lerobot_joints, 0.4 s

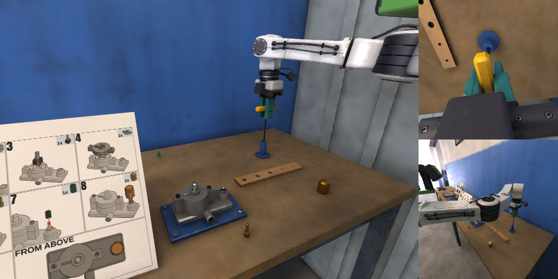R joints 33 89 -83 69 87 -96 -60, 986 -60 168, -1 0 -100, 100 10 0, 20. Torso joints 399. Base. Camera 356 364 364, 88 -29 -37, -31 -95 -2
{"j1.pos": 32.9, "j2.pos": 89.2, "j3.pos": -83.1, "j4.pos": 69.1, "j5.pos": 87.0, "j6.pos": -96.3, "j7.pos": -59.5, "grip.pos": 21, "t1.pos": 399.1, "forward.pos": 0.0, "left.pos": 0.0, "turn_left.pos": 0.0}

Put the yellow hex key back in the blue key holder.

{"j1.pos": 32.9, "j2.pos": 88.3, "j3.pos": -83.5, "j4.pos": 69.2, "j5.pos": 86.3, "j6.pos": -95.6, "j7.pos": -59.6, "grip.pos": 0, "t1.pos": 399.2, "forward.pos": 0.0, "left.pos": 0.0, "turn_left.pos": 0.0}
